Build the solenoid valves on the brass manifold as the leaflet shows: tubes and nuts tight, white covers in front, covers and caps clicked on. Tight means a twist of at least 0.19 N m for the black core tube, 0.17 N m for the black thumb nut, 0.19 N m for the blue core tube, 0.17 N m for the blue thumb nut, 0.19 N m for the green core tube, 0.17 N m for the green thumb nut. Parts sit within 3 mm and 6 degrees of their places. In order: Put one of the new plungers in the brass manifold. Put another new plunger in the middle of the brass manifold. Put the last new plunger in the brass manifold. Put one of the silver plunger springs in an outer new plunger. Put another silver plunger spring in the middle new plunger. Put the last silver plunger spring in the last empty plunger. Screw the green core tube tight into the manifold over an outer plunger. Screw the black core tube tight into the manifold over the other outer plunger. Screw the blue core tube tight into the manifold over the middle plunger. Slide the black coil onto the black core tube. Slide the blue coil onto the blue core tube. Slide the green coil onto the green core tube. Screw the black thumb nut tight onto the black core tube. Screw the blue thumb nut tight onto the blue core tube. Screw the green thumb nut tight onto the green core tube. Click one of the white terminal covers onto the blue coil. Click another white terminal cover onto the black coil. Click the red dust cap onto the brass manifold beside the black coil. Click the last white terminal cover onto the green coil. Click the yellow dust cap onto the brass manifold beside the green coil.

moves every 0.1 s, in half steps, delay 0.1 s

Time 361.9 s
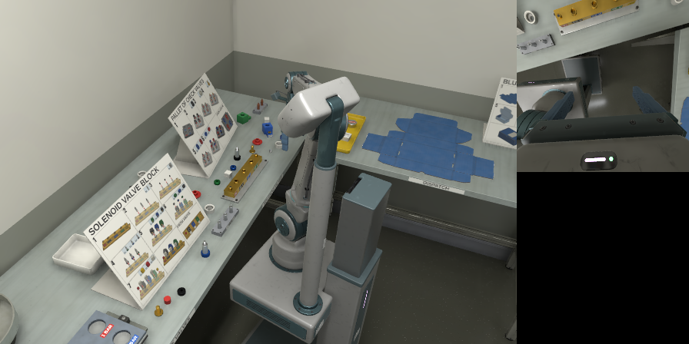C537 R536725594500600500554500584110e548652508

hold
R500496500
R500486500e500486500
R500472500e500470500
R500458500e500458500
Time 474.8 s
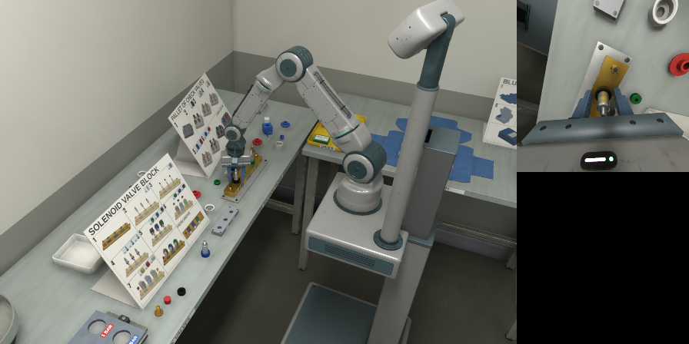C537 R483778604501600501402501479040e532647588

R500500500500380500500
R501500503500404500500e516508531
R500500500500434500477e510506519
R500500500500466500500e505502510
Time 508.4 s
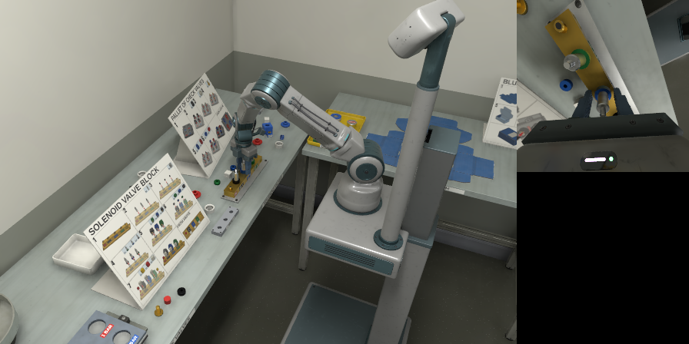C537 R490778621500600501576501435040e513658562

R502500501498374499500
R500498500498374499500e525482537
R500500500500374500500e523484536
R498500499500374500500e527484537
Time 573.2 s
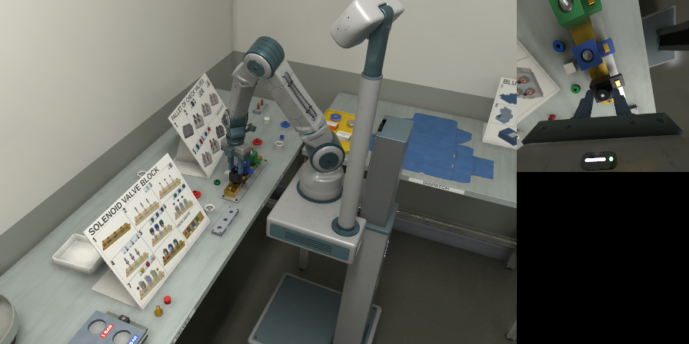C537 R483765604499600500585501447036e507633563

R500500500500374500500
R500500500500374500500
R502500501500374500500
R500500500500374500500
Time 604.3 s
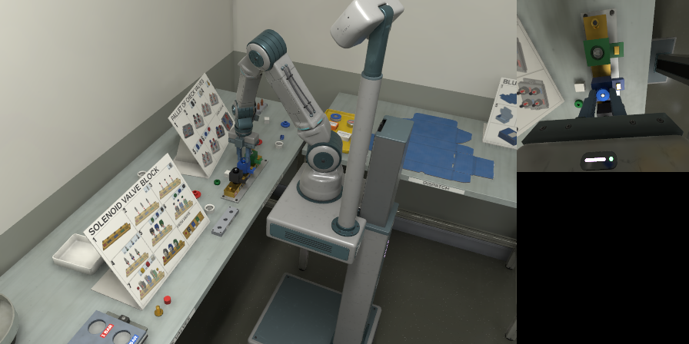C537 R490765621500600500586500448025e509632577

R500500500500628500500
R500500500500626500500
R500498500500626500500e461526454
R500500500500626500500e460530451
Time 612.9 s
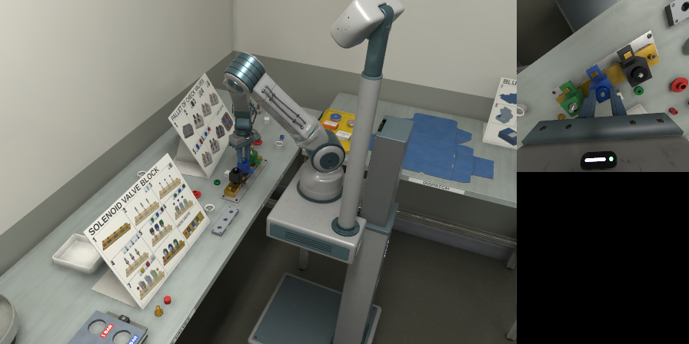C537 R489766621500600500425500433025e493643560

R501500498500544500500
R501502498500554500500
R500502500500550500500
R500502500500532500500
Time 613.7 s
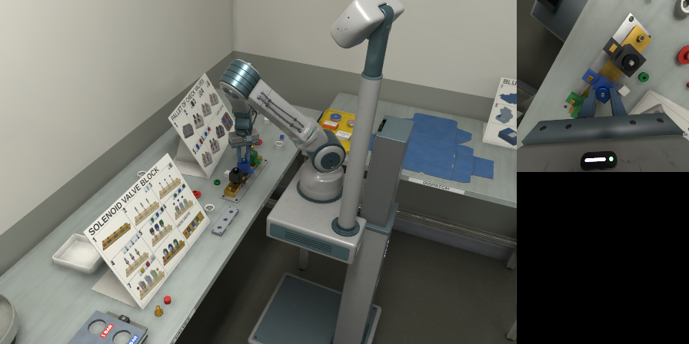C537 R490766621500600500406500466025e490647556

R500500500500502500515
R500500500500502500513
hold
hold
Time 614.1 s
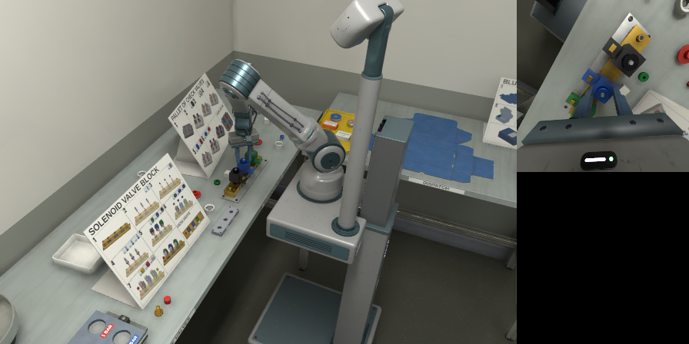C537 R490766621500600500406500466038e490647556

R500500500500498500500
R498490499500494500500
R498480499500486500500
R493468502502466501500
R486464503502442501500
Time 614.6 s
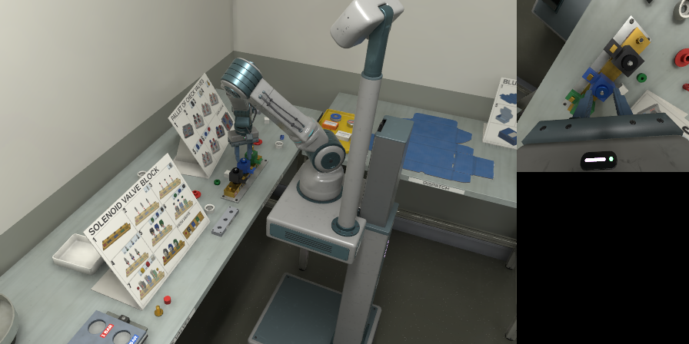C537 R489763621500600500408500460038e491646556

R477470504504416501500
R471482504503400503500
R470494502502390505500
R468502499501388504500
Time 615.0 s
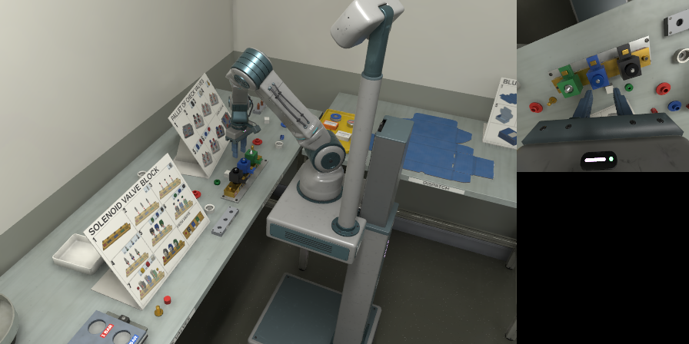C537 R484758622498600502448501414038e498639558

R465508496501386504500
R462512495501386504500
R462514495498388506500
R465514491496388505500
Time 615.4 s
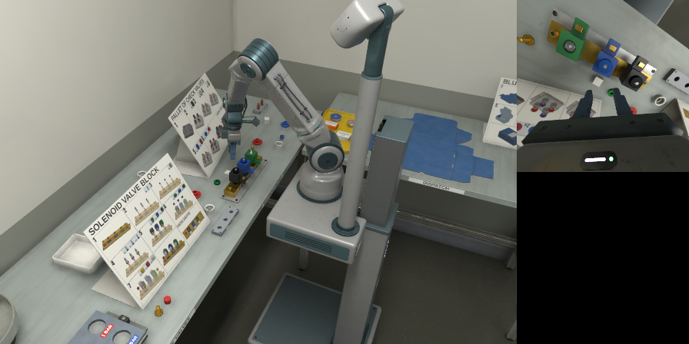C537 R477760621494600499526500404038e503635567

R467516490496388505500e495508538
R470520489496386505500
R475524487494386504500
R479526486495388502500
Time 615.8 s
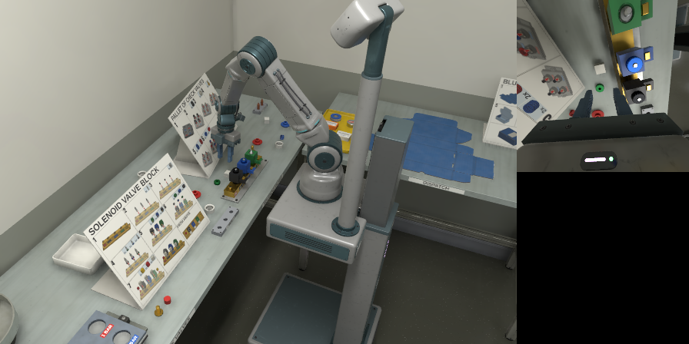C537 R470764619495600491588500452038e502637575

R483528483496388501500
R484530479496386501500
R485530482494386500500
R488528487494390498500
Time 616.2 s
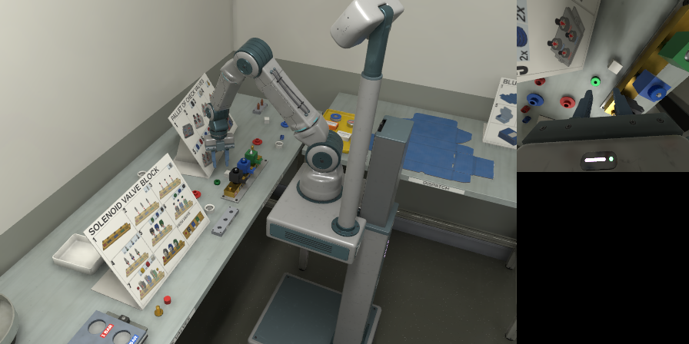C537 R467769615504599487595500530038e499640582

R488528487497396497500
R488526487497406497500
R489522490497430497500
R493516495498454499500
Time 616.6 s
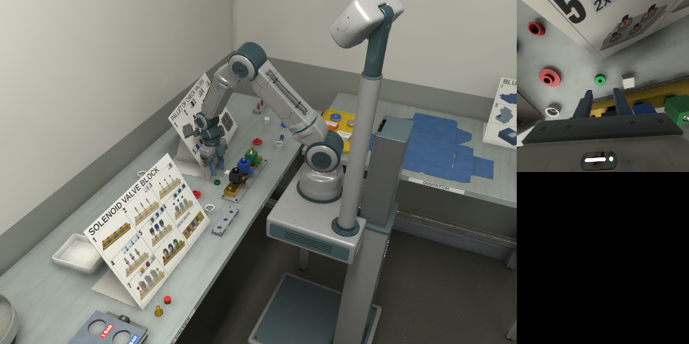C537 R464775613514599491552500585038e495645585

R497508497500476500500
hold
hold
hold
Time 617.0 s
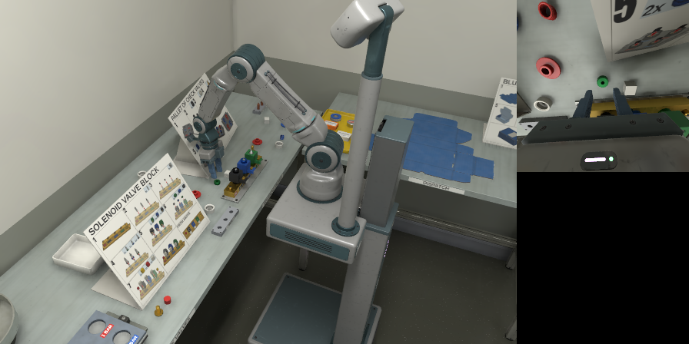C537 R464777612516598493539500592038e494646585

R499516502e487512500
R497534503e479524505
R496546501e475530510
R498544499e477528511
R500530500e485520507
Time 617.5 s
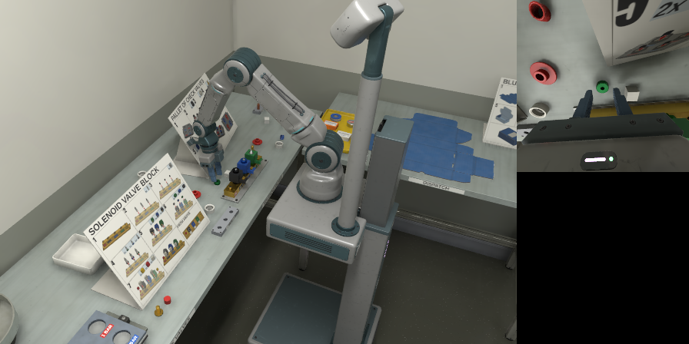C537 R463782612516598493539500592038e490650586

R500516500
hold
hold
R500500500500500500475
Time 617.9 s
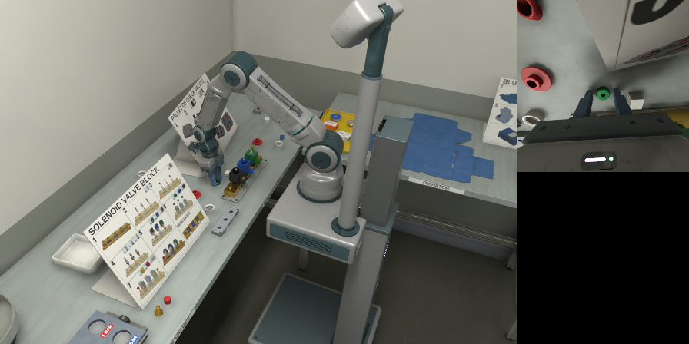C537 R463787612516598493539500592038e488653587

hold
hold
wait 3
R502488501
R501472503
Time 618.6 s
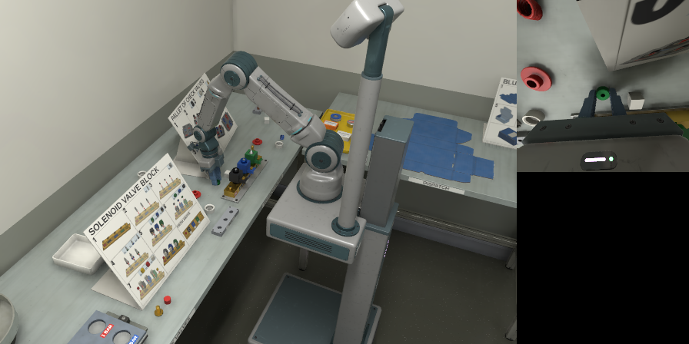C537 R463787612516598493539500592024e488653587

R500450500
R500432500500498500500
R511420506500488500500
R525416518500476500500
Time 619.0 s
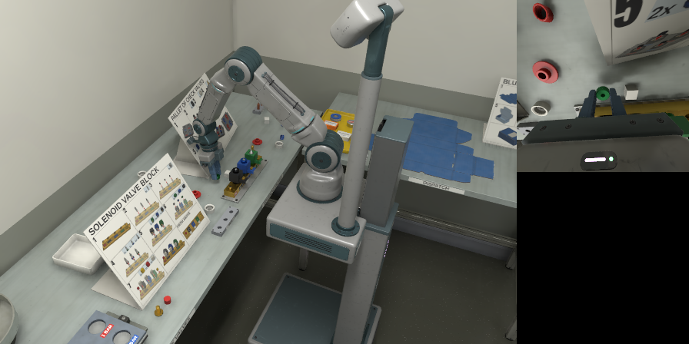C537 R463778613516599493539500592024e493647584

R545420533500452500500
R564428551498430499500
R584444567501410498500
R598464576501398498500
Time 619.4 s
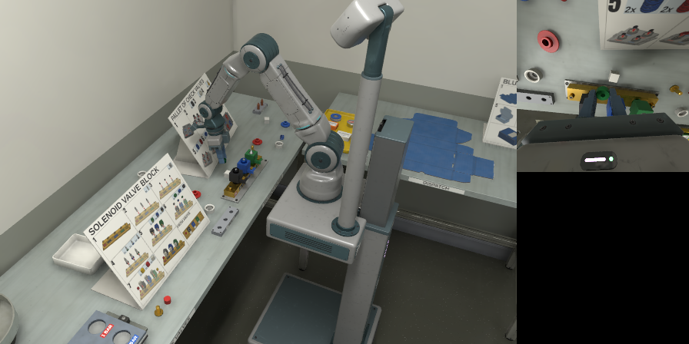C537 R472761619517599498508501600024e506636584

R601488575500400500500
R591508567500410500500
R567518550501432498500
R543520533501454498500
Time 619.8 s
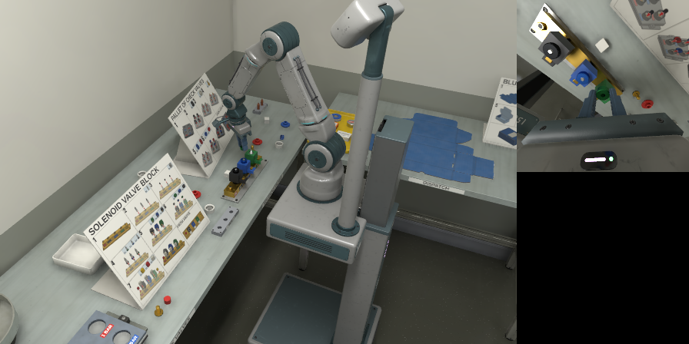C537 R491758634514599509443501582024e520630590

R520514516500476500500
hold
hold
hold
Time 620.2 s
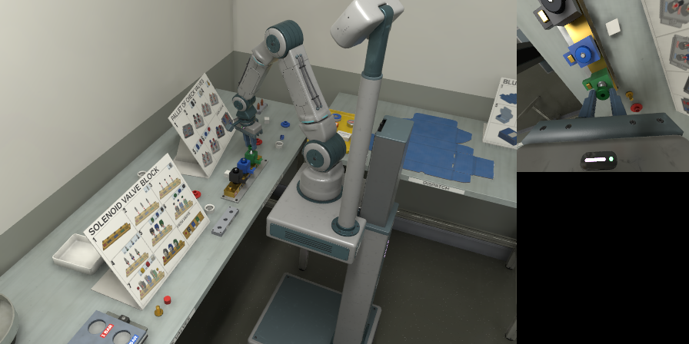C537 R497760638512599512427501568024e522630593

hold
R501504498
R501508498
R501512498
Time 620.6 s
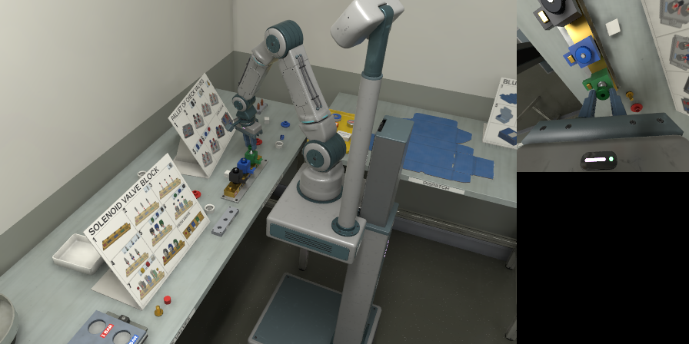C537 R497761638512599512427501568024e522630593

R500512500
R500514500
R498512499
R498508499
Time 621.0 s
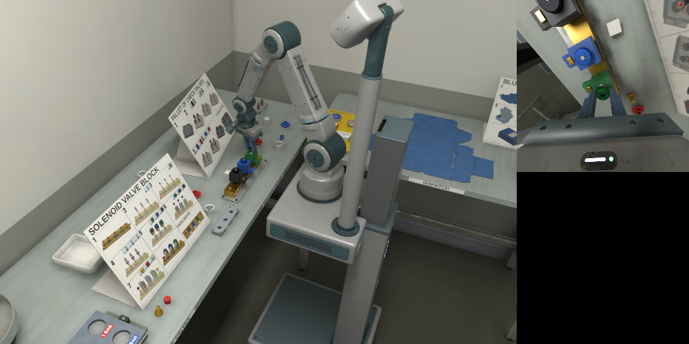C537 R497763638512599512427501568024e520631594

R500504500
hold
hold
R500500500
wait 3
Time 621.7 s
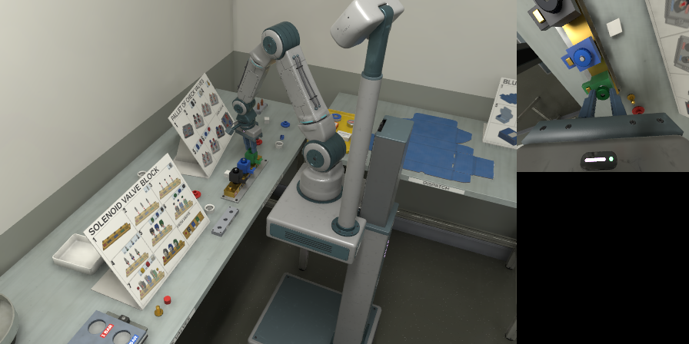C537 R497764638512599512427501568024e520631595

R500500500500500500514
R500500500500500500511
hold
hold
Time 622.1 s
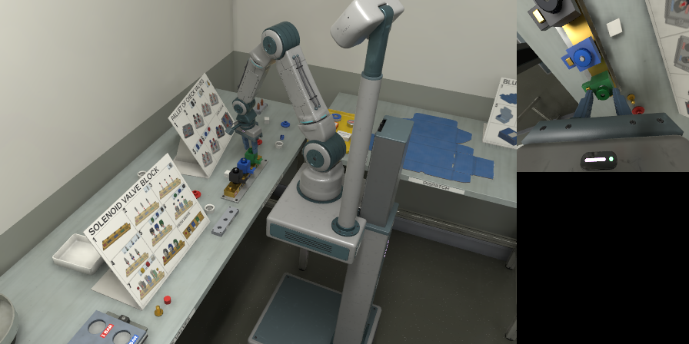C537 R497764638512599512427501568035e520631595

R499500502499488502500
R499500502494460504500
R501500503489436507500
R501500503485424507500
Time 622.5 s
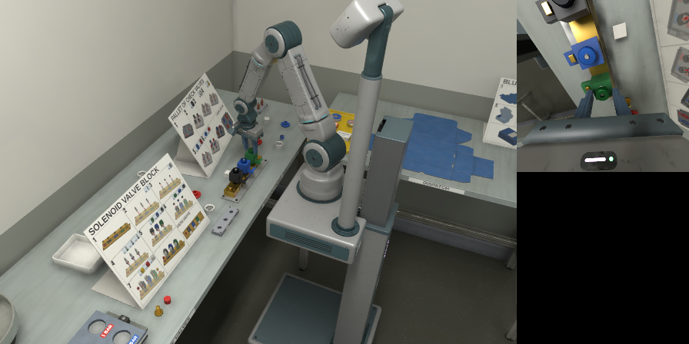C537 R497764638508599511416501554035e522631596

R500502500485422507500
R499502497483422505500
R501502498487422502500
R500500500492422499500
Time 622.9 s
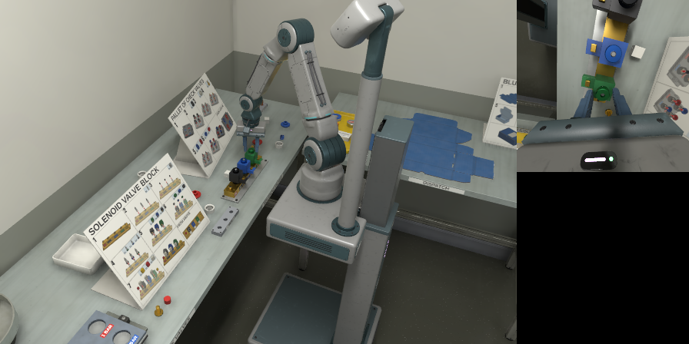C537 R497764638501600502400501502035e532631605

R500500500496422501500
R501500498498422499500
R500500500500424500500
R500500500500424500500
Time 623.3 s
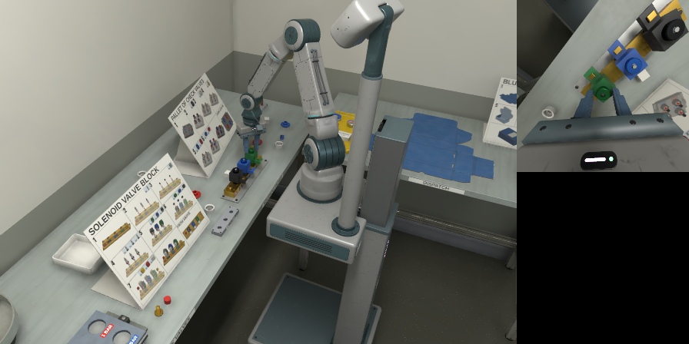C537 R497764638501600500414501448035e537632610

R500500500500434500477e533510527
R500500500500462500500e526508522
hold
hold
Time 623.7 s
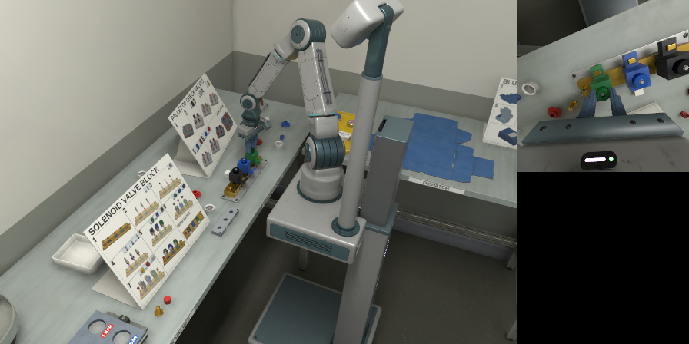C537 R497764638501600501439501421024e542634615

hold
R500500500499500502500
hold
hold
R500500500500550500500
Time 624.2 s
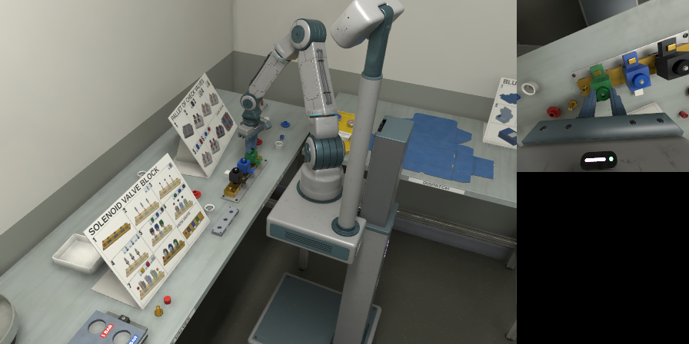C537 R497764638500600500439500421024e543634615

R500500500500600500500
R500500500500626500500
R500500500500626500500
R500500500500626500500
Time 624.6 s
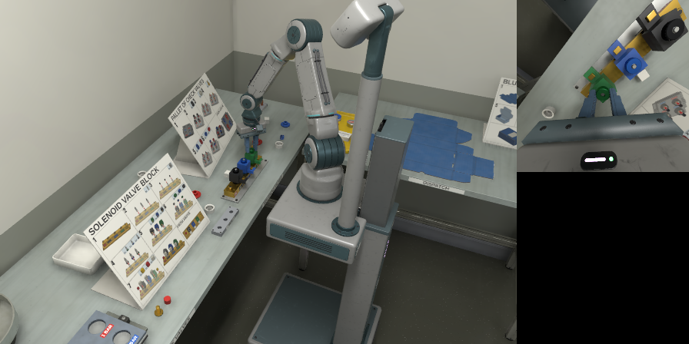C537 R497764638500600500406500465024e539633611

R500500500500626500500
R500500500500626500500
R500500500500626500500
R500500500500626500500
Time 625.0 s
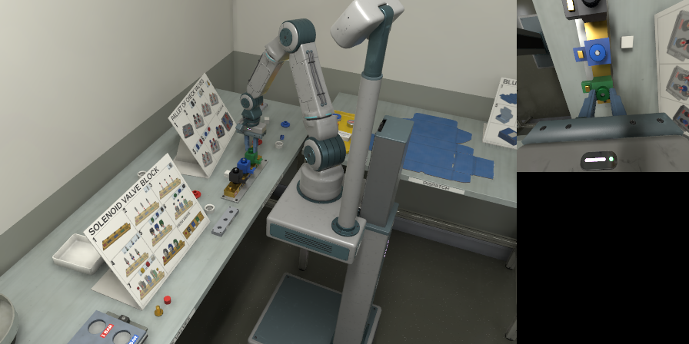C537 R497764638500600500414500552024e533632606

R500500500500626500500
R502500501500626500500
R502500501500626500500
R500500500500626500500
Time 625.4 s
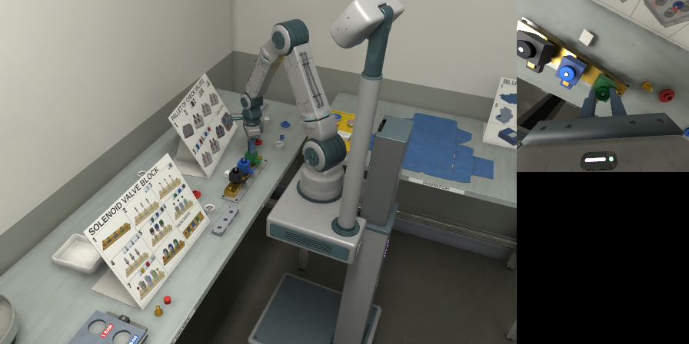C537 R497765638500600499487500599024e527631601

R500500500500626500500
R500500500500626500500e462504471
R499502502500626500500e462506471
R499502502500626500500
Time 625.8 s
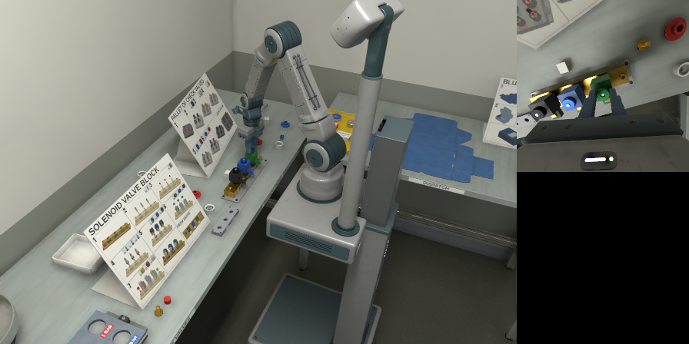C537 R497765637499600500569501572024e520632596

R500500500500626500500
R500500500500626500500
R500500500500626500500
R500500500500628500500
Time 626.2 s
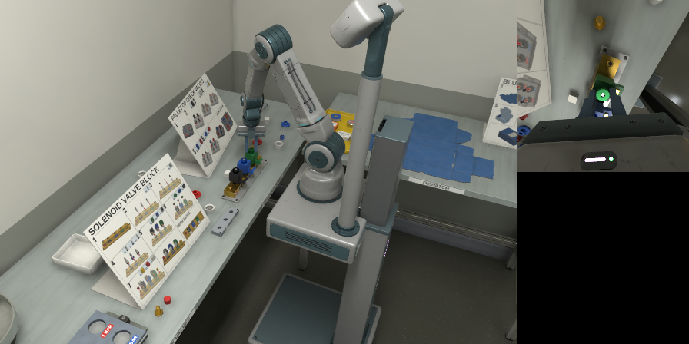C537 R497765637499600500600501491024e514633590

R500500500500626500500
R500500500500626500500
R500500500500626500500
R502500501500626500500
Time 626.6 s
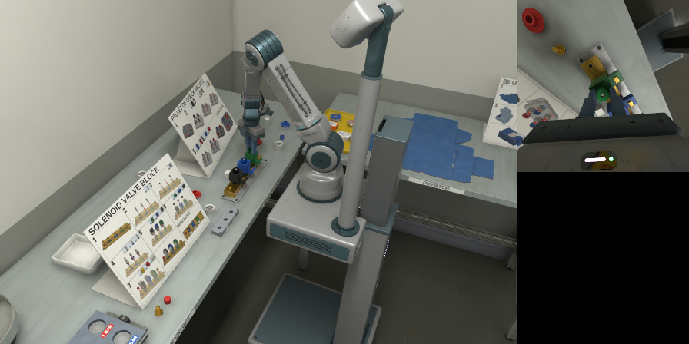C537 R497765637500600500554501416024e506636585

R502500501500626500500
R502500501500626500500
R500500500500622500500
R500500500500600500500
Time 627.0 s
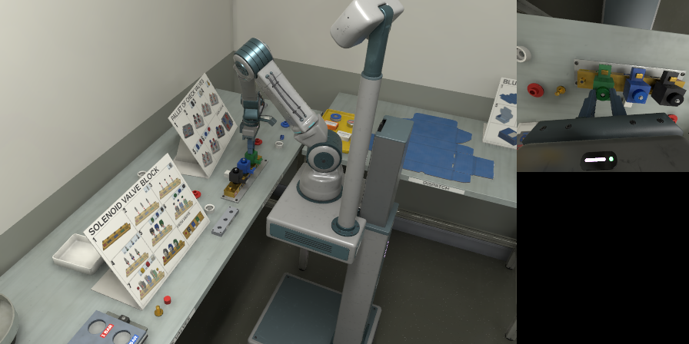C537 R497765637500600500468500405024e498640578

R502500501500570500514e470524478
R502500501500536500512e481516487
Re491508495
R500500500500502500500
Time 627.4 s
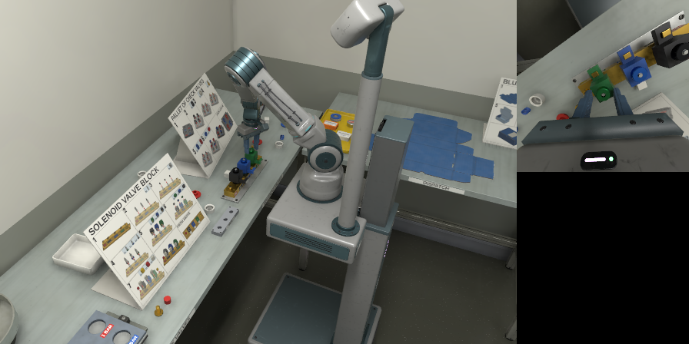C537 R497765638500600501424500435038e492645574

hold
hold
R500500500498450499500
R500500500498400499500
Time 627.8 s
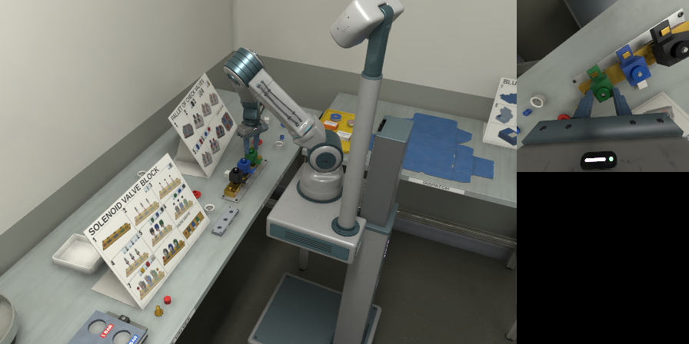C537 R497765638500600501425500434036e492645574

R502500501500374500500
R503500499502374501500
R501500498500374500500
R500500500500374500500
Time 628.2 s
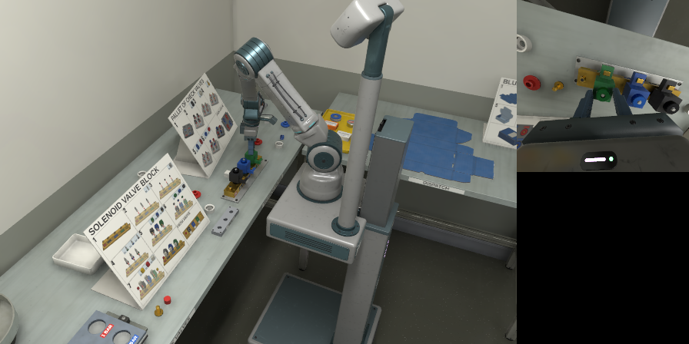C537 R497765637500600501503501400036e500640580

R499500502500374500500
R500500500500374500500
R500500500500374500500
R500500500500374500500
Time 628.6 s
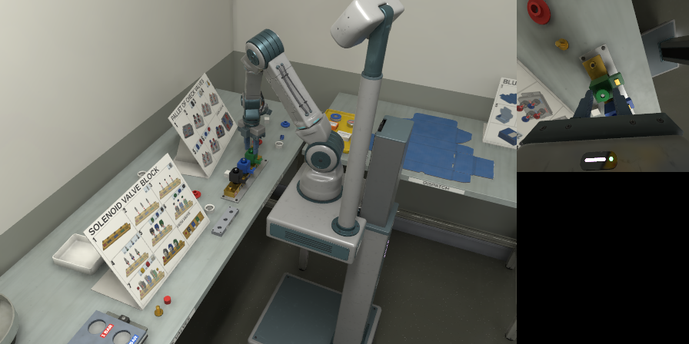C537 R497765637500600501580501440036e508635586

R500498500500374500500
R500498500500374500500
R500500500498374499500
R500502500498374499500
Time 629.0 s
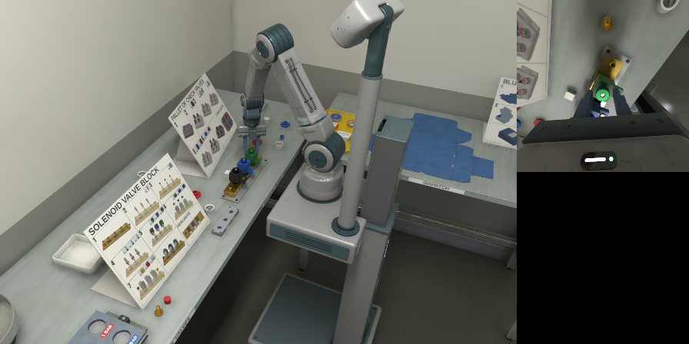C537 R497765637499600500597501525036e515633592

R500500500500374500500
R500498500500374500500
R500498500500374500500
R500500500500374500500
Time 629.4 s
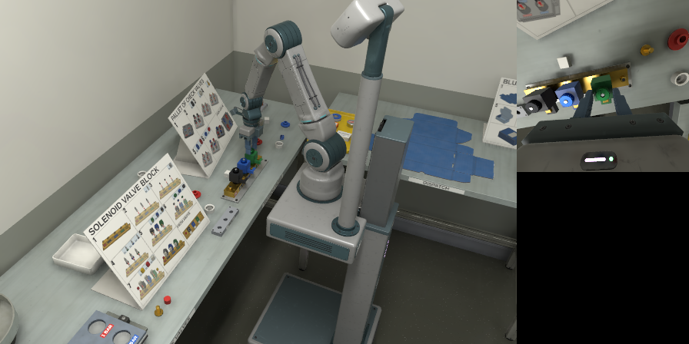C537 R497765638500600500541500591036e522632598

R500500500500374500500
R500500500500374500500
R500500500500374500500
R500500500500374500500
